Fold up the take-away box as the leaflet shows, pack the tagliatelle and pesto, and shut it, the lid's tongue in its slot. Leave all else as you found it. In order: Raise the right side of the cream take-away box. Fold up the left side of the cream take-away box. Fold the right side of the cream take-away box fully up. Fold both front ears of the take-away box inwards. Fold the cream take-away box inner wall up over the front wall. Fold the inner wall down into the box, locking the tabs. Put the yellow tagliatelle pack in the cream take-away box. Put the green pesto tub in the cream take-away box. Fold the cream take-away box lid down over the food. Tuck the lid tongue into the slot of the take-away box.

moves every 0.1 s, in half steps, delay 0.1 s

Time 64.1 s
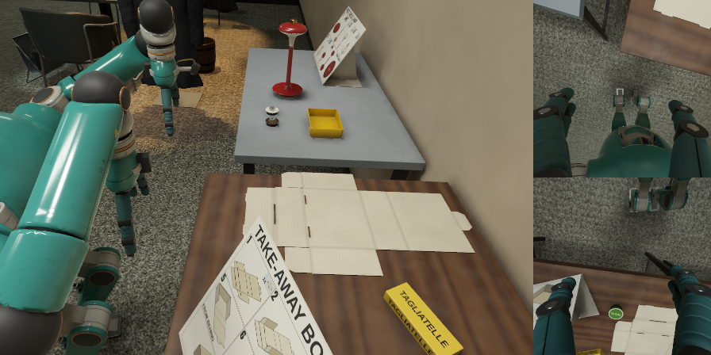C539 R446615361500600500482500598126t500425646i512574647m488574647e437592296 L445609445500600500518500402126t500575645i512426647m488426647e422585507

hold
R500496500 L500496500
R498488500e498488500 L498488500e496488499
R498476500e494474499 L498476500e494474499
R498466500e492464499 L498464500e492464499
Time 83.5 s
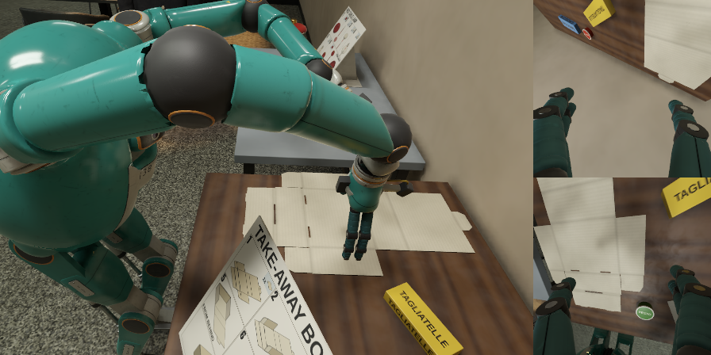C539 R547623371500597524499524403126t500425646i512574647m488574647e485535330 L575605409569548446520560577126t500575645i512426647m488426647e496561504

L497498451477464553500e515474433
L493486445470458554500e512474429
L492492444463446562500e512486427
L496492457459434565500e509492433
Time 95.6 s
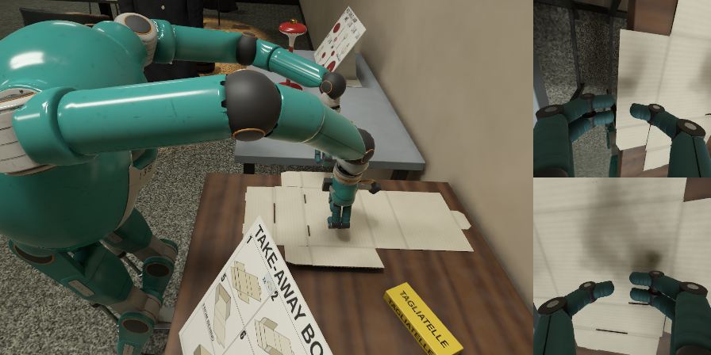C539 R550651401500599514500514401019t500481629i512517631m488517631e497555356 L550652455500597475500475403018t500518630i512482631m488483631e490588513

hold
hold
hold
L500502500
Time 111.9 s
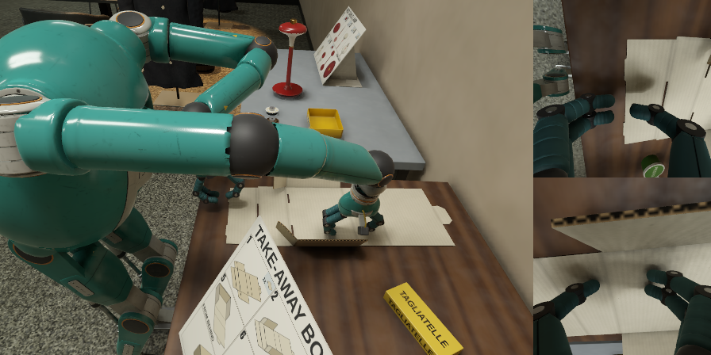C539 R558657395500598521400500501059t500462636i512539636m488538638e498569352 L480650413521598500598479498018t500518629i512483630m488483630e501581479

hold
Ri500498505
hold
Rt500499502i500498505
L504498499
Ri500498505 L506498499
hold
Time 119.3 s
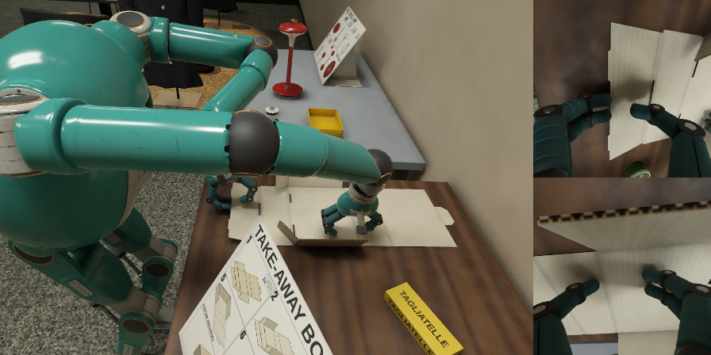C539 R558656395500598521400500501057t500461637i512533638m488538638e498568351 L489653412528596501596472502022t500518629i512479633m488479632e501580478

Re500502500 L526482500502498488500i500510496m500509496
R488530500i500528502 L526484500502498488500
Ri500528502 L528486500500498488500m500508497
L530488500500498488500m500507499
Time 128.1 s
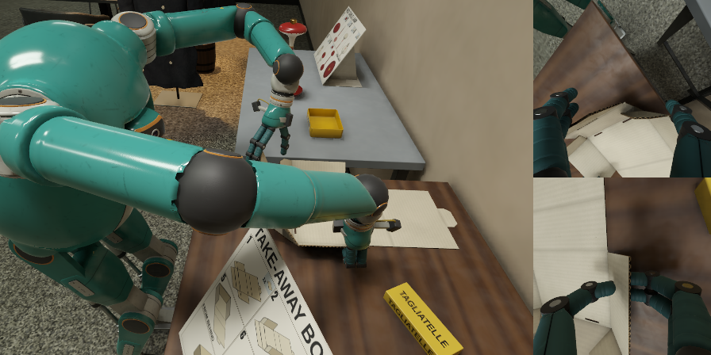C539 R554650376513594530503530405011t500484629i512512631m488512631e490564322 L509636443484597483564523573123t500571646i512431647m488430647e487570521

Rt500504500i500495500m500495500
Rt500504500i500495500m500495500
Rt500504500i500495500m500496500
Rt500505497i500495497m500496497
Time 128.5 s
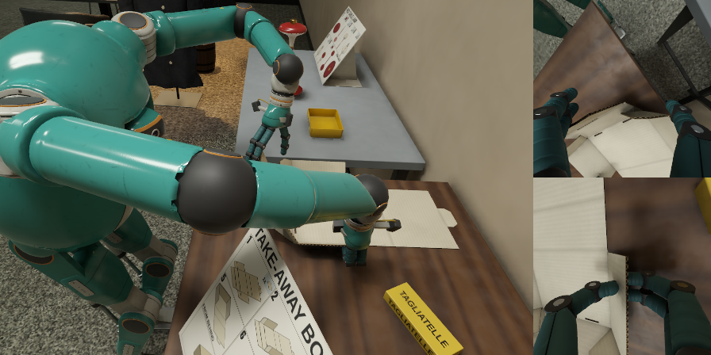C539 R554650376513594531502530405003t500487630i512508632m488507631e490564322 L509636443484597483564523573123t500571646i512431647m488430647e487570521

Rt500510492i500491493m500492494
Rt500515488i500487490m500489491
Rt500514490i500488492
Rt500515490i500487492m500488493
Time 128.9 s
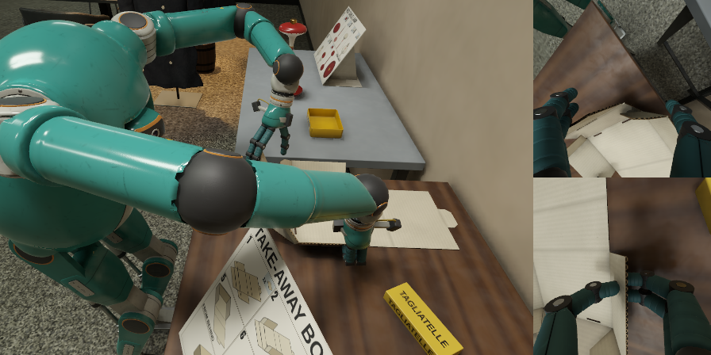C539 R555650376513594531502531405001t500488629i512507630m488505629e490564322 L509636443484597483564523573123t500571646i512431647m488430647e487570521

Ri500487493m500489494
hold
hold
L531502498482490514500
L557504498464482529500
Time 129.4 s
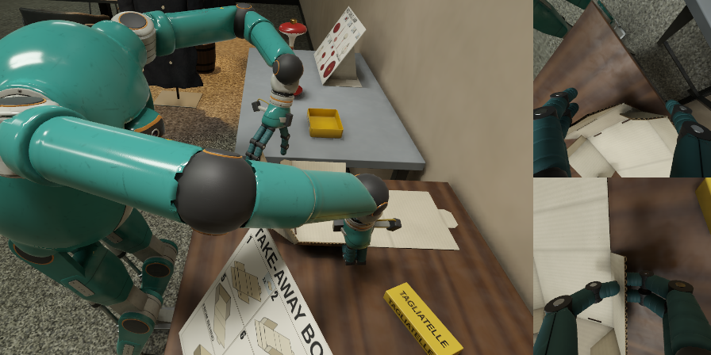C539 R555650376513594531502531405000t500488629i512506630m488505630e490564322 L509636442483597481563525573123t500571646i512431647m488430647e487570521

L563514499457490534500
L553520493462500529500
R499502506490500499500e507482521 L531510478484492512500m500502501
R500496514482500500500 L513494463507480495500m500503501
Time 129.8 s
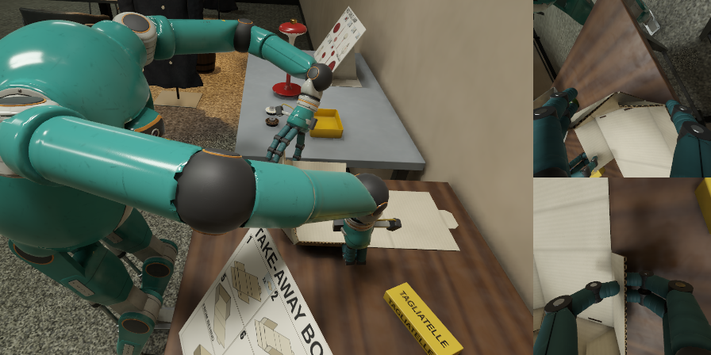C539 R555650376513594531502531405000t500489629i512506630m488505630e490563322 L521638441465582454549557565124t500571646i512431647m488429646e488581520

R499494524476500499500 L506486458514476490500
R498496526474500500500 L505490460511478493500t500499500m500502500
R498498528472500500500 L507490461507480495500e514480484
R498500528474500500500 L507494463505482497500
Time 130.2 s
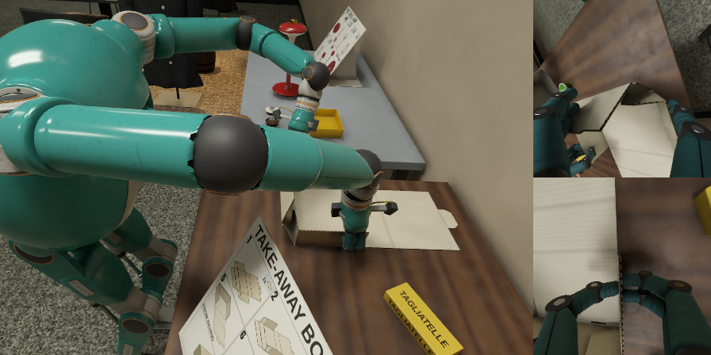C539 R555648380513598515502514401000t500489629i512505629m488504629e493557331 L522636432477587457540549577123t500571645i512431647m488432647e490578516

R498502526478500499500 L506496471502486498500
R499504522484500500500 L507496477500486500500
L514500484498468500500t500498501
R499504508498500500500 L524500489500450500500t500497501m500499500
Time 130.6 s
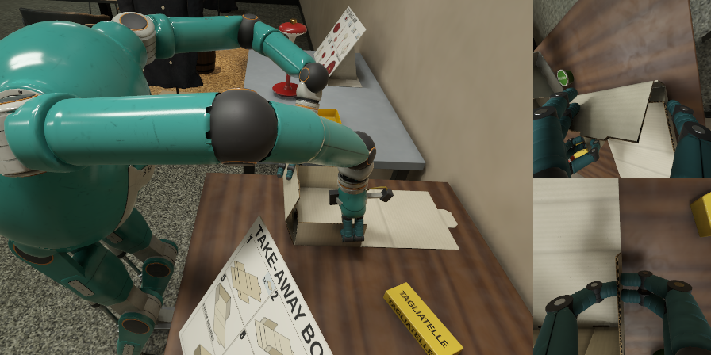C539 R555647384514599500501500400000t500490629i512505629m488505629e495555341 L524635426484588456530547583123t500572645i512431647m488432647e492576514

L523504493508450499500
Ri500490494m500490496 L521508491516458498500
R497504504 L519512491522464499500
L519514493524468499500e520474456
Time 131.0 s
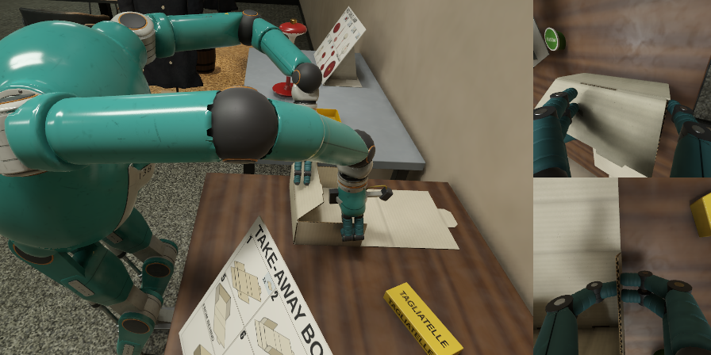C539 R555647384514599500501500400000t500490629i512505629m488505629e495555343 L529636424500592460500540592124t500571645i512431647m488430646e492573513

L517516492528470502500t500497501
L517520492534474505500
L513526492537482507500t500496501
L509526493539490507500
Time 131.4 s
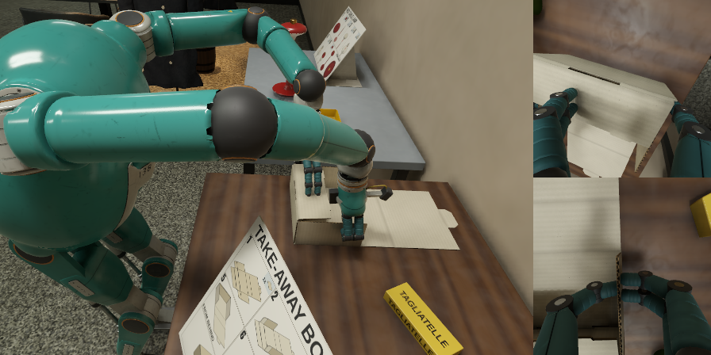C539 R555647384514599500501500400000t500490629i512505630m488505629e495555343 L532639423504598481481520596125t500572645i512430646m488429646e497568502

L499528494537506507500
L489526492535522507500t500496501i500504502
L485526494536524505500i500505502
L487524494534520505500i500506502
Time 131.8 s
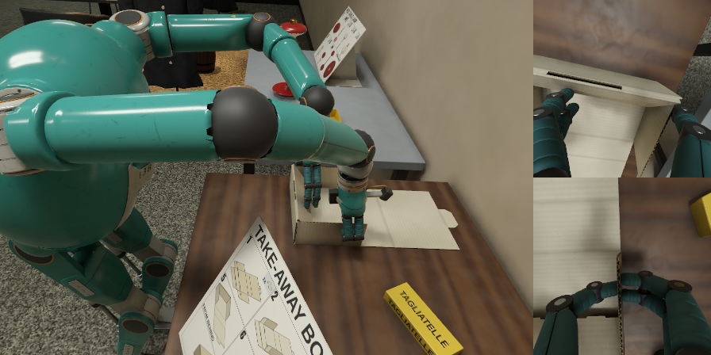C539 R555647384514599500501500400000t500490629i512505630m488505629e495555343 L532644423500600506487494599126t500571645i512427645m488431647e501568487

L486520496528518504500i500507503
L484518496520518503500i500508503
L486516498514514504500t500494502i500509503
Li500510503
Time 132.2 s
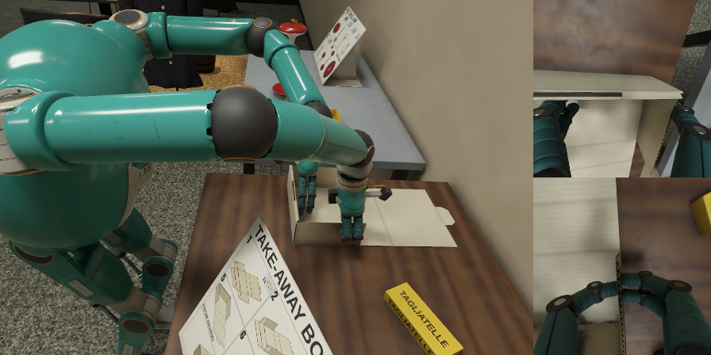C539 R554647384514599500501500400000t500490628i512505629m488505630e495554343 L531646422501598521495479598126t500572645i512426645m488431647e502569476

Lt500493503i500511504
Li500512504
L488512500507510505500t500492503i500513504
L484514500512516504500i500514504
L480518499518522504500t500491503
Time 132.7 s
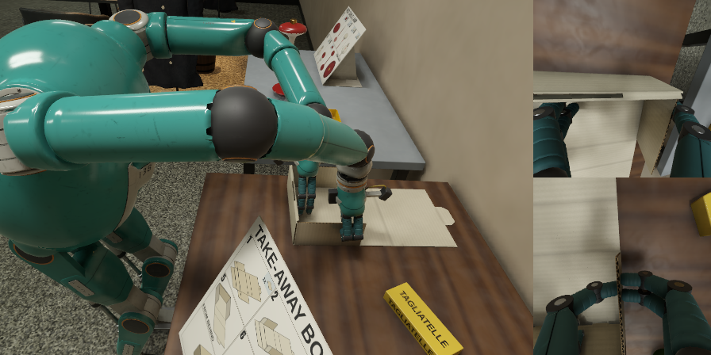C539 R554647384514599500501500400000t500490628i512505629m488505630e495554343 L531646422501597523495477597126t500573645i512426645m488431647e502569475

L478520499517524506500i500515505e500500470
L480520499511520508500t500490503i500516505
L481530505501512510500i500516505
L478544513492506517500t500489503i500517505
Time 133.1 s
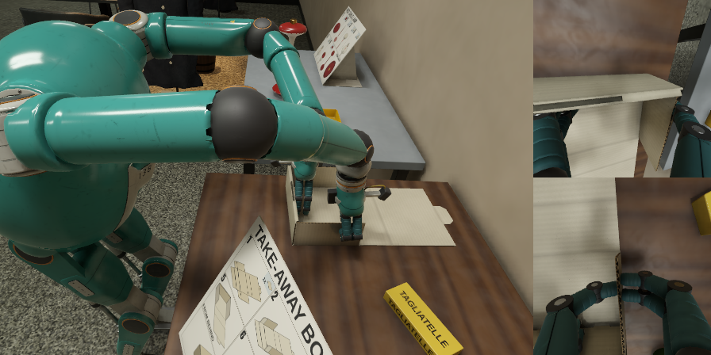C539 R554647385514599500501500400000t500490628i512505629m488505630e495555342 L530647422502596527500473596126t500573645i512427645m488431647e502568472

L479550519487500520500t500488504
L479544519483498518500t500487504i500516505
L480534511490502513500
Lt500489504
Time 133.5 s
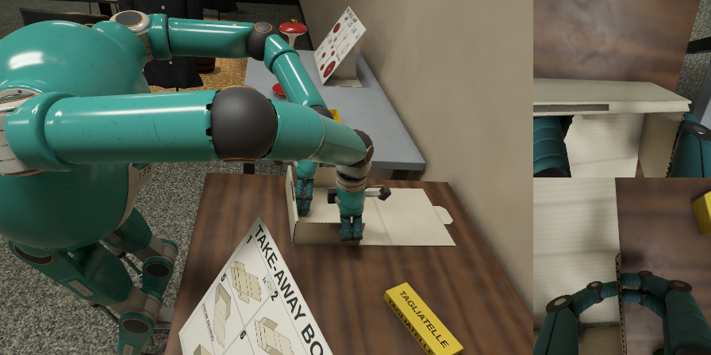C539 R554647385514599500501500400000t500490628i512505629m488505630e495555342 L529652425492599515495485599122t500569646i512430646m488430647e502572480

L486520500501510506500i500515504
hold
Lt500494502
Rt500511493i500493496m500492496
Rt500504498i500497499m500497499 Lt500495502i500516503
R504502501t500499500i500501500m500501500 Lt500496502
R504500499t500498500i500502500m500502500
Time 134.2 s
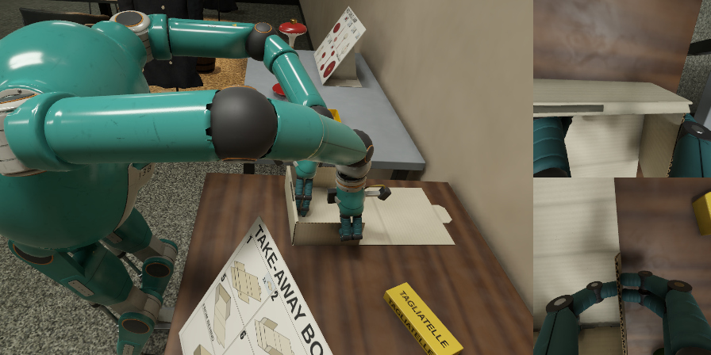C539 R554647385514599500502500400000t500490628i512505629m488505630e495555342 L529652425492599514495486599120t500568646i512430647m488430646e502573481

R504492499t500496500i500504500m500503500 Lt500496502
R502464498t500496500i500505500m500504500
R498434502502506502500t500488501i500514500m500514500 Lt500496502i500513503
R484430514505534507500t500485502i500519501m500519500e489454505 L490518503
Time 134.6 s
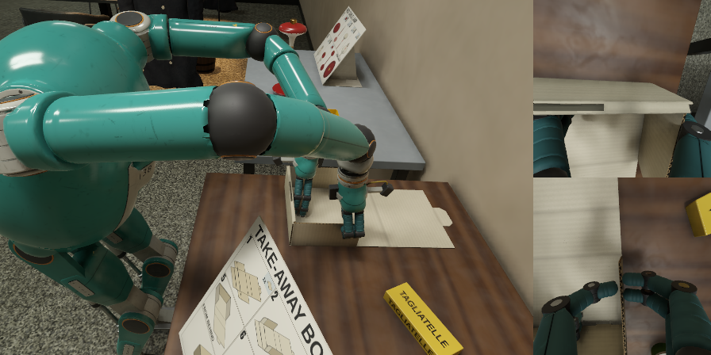C539 R554642384514599500501500400007t500485629i512509630m488509630e495553342 L528652425491599514497486599120t500570646i512435648m488430646e502573481

R472444528510564514500t500499500i500505501m500506500e490458515 Li500508502
R460462539514578516500t500496501i500507501m500507500 Li500506502
R452476538514580516500t500496500i500505500m500505500 Li500504501m500502501
R451492521508580517500i500507500 Li500503501
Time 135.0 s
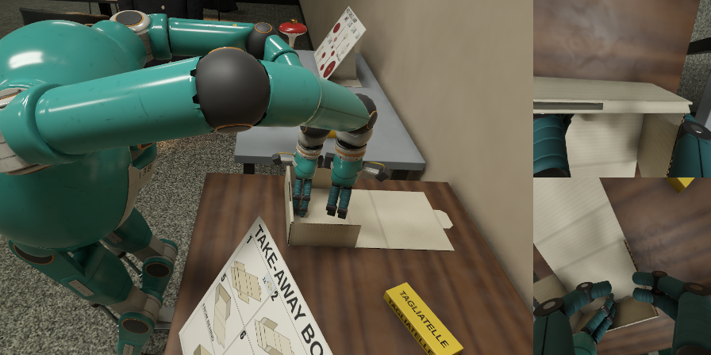C539 R547631391506600504455506411027t500477630i512521631m488521630e492544343 L528652425491599514498486599120t500570646i512437648m488429646e502573481

R459500506504580517500t500499499i500502500m500501500 Lt500496501i500502500m500503501
R462506501502580514500t500498499i500503500m500503500e493478505 Lt500497501i500501500
R464510499500578514500m500502500e493478507 Li500501500
R464516501500574514500t500498500e495486505 Li500499500m500504502
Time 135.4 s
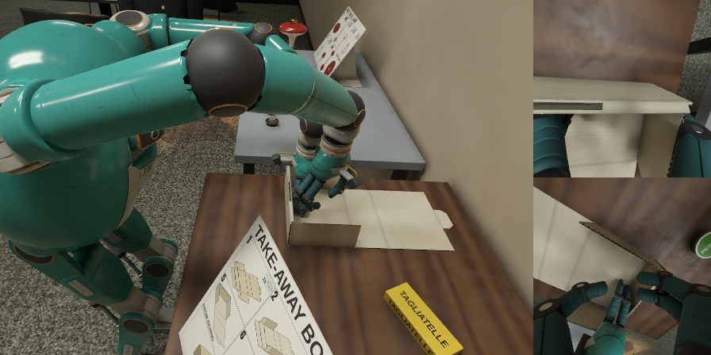C539 R537631393498600506412501452036t500473629i512526631m488526630e491539344 L528652425491599514498486599119t500569646i512436648m488429646e502573481

R466520499500566514500e498492502 Lt500498501i500498500
R478516497501544508500 Li500498500
R490510497499522504500 Lt500499501i500497500m500505502
R498502498500508502500 Lt500499500i500496499
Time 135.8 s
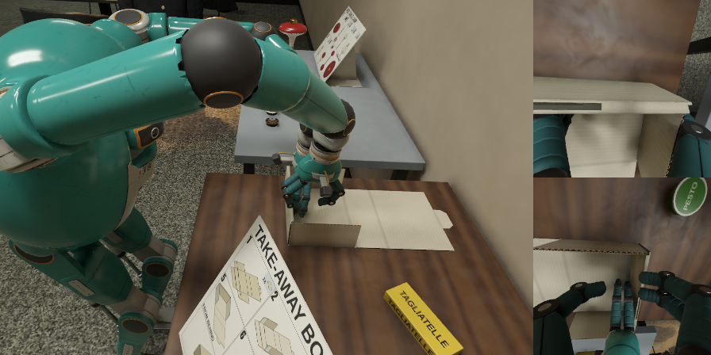C539 R531634393493599508401494491039t500472629i512528631m488528631e490536344 L528652425491599513498486599120t500569646i512435648m488429646e501572481

Li500496499m500506502
Li500495498
R502500500500500500500 Lt500499500i500494498
R500504500500502500500 Li500493498m500506502
R496518499500508500500 Lt500500501i500493497m500507502
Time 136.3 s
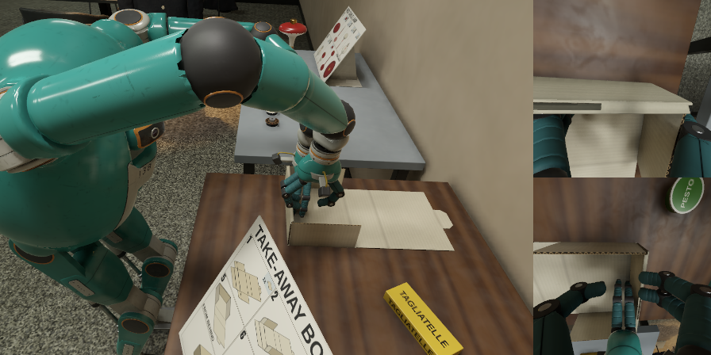C539 R531634393492599508400493494039t500472629i512528631m488528631e490536344 L528652425491599513498487599120t500569646i512435648m488429646e501573482

R490532499500514500500 Lt500501500i500492497
R494534499500512500500 Li500492497
R498528498 Li500492497m500508502
R500524498 Li500492497
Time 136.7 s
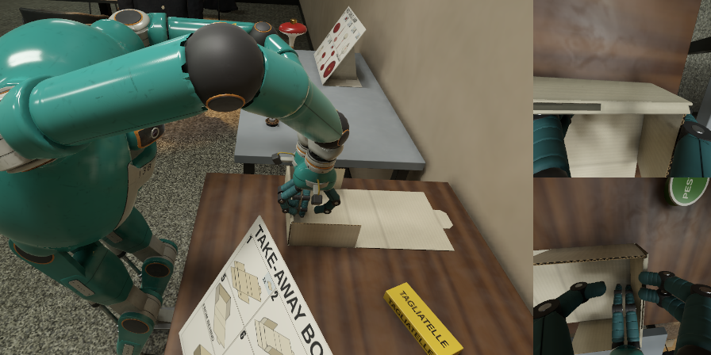C539 R529640392493599509400493501039t500472629i512528630m488528631e490538345 L528653425492599513498487599123t500571645i512432647m488429646e501573482

R500528498
R500530498
R502532498i500501504 Lt500498500i500497499m500508502
R502530498i500501506m500501503 Lt500498501i500499500m500509503
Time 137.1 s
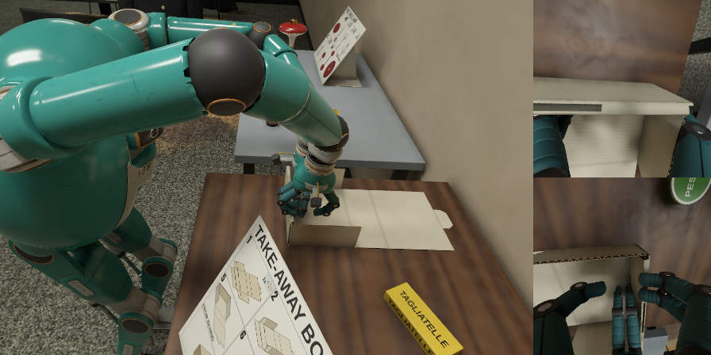C539 R529641393492599509400492502038t500472629i512527626m488527628e491539345 L528653425492599513498487599126t500571645i512426645m488429646e501573481

Ri500501506 Li500500501
R500530498i500502507m500501504 Li500501501
Ri500502508 Li500502501
Ri500502509m500501505 Lt500497501i500503501
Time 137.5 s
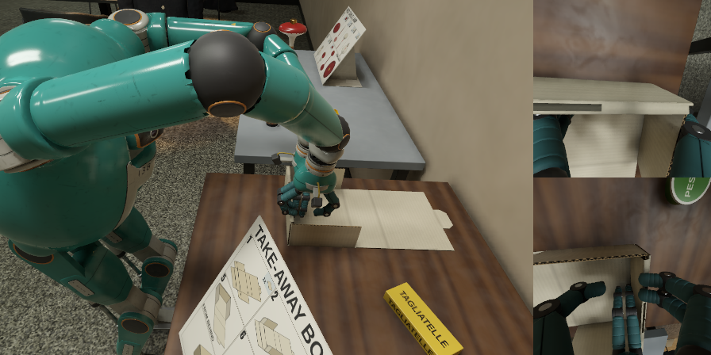C539 R529641393491599508400491501039t500471629i512527627m488527628e491540345 L528653425492599513498487599126t500572645i512426646m488429646e501573482

Ri500503509m500502505 Li500503501m500510503
Ri500503509 L492512501506506513500i500504501
Ri500504509 L492506501505508519500t500497501
Ri500504509 L494502501505506523500i500504501m500510503
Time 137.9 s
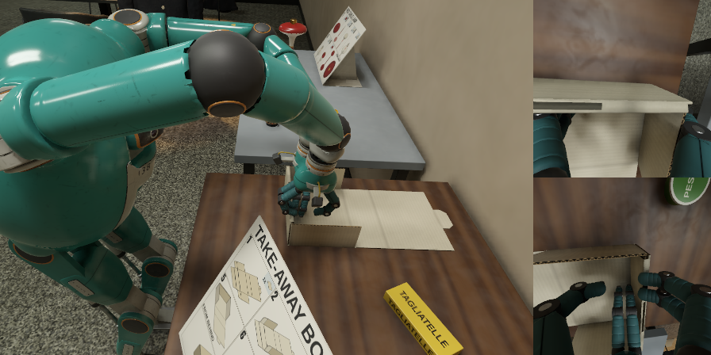C539 R529641393491599508400491501039t500471629i512527628m488527630e491540345 L528652425488598513499487599124t500571645i512428646m488430646e501573481

Ri500504509 L494500501505504523500i500504501m500509503
Ri500504509m500502503 L490498503505504519500i500504501m500508503
Ri500504509m500502503 L484500502504506513500i500504502
L484502500i500505501m500506502
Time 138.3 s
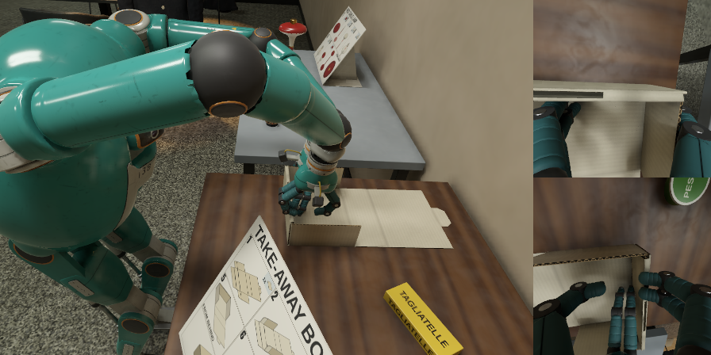C539 R530641393491599508400491501040t500471629i512528630m488528631e491540345 L527652425478597514500486599121t500569646i512429646m488433647e502575478

L484504500t500499501
Ri500504508m500501501 Li500505501m500503501
Lt500500501
Ri500504508 Li500506502m500502500
R498536498503500494500m500500499 Lt500498500m500501500
hold
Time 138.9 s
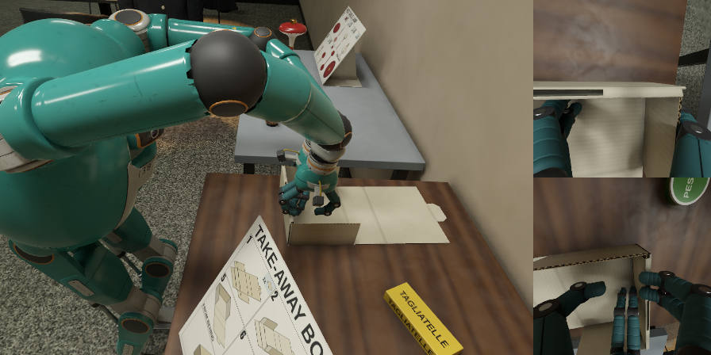C539 R530640393491599508400491501040t500471629i512528630m488529632e491540346 L526651426477596514498485599123t500572646i512429646m488434648e501575478

Rm500499499 Li500507502m500500499
Ri500504508m500499499 Lm500499499
Lm500498499
R496536497 L492506501i500508503m500497500
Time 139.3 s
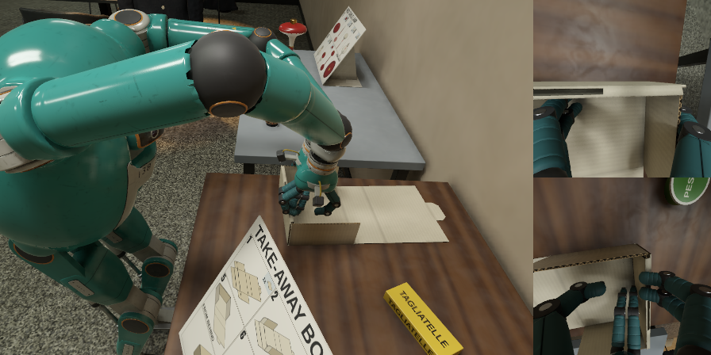C539 R530640393491599508400491501040t500471629i512528630m488528631e491540345 L526651425477596514499485599121t500570645i512429646m488434647e501575478

R494536497 L491508505m500497500
R492538497e505516491 L493510507
R492540497i500505508e506520487 L495512507i500509503
R494542497e506520489 L497512506i500510503
